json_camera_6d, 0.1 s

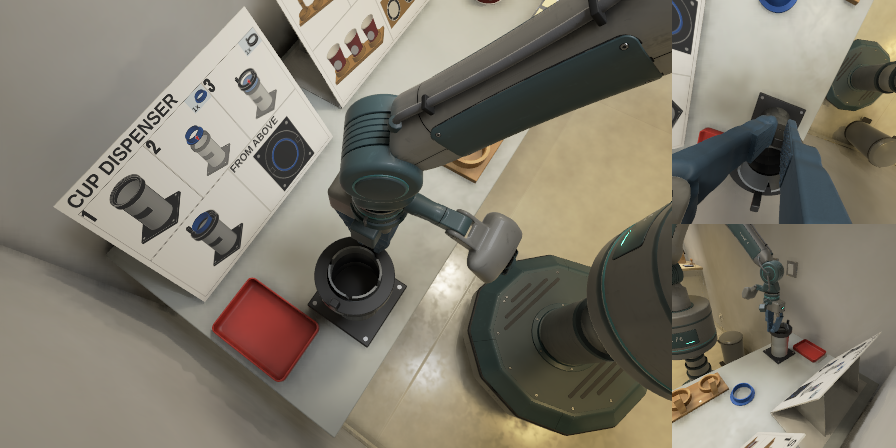R 62 22 606, 8 36 93, 86 45 -24, 11. Base. Camera 755, -7 -35 -93
{"arm": {"position": [0.062, 0.022, 0.606], "rotation": [0.502, -0.821, 0.272, 0.861, 0.446, -0.244], "gripper": 0.011}, "base": [0.000, 0.000, 0.000]}

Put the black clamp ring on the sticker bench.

{"arm": {"position": [0.074, 0.035, 0.601], "rotation": [0.750, -0.636, 0.182, 0.657, 0.683, -0.319], "gripper": 0.000}, "base": [0.000, 0.000, 0.000]}
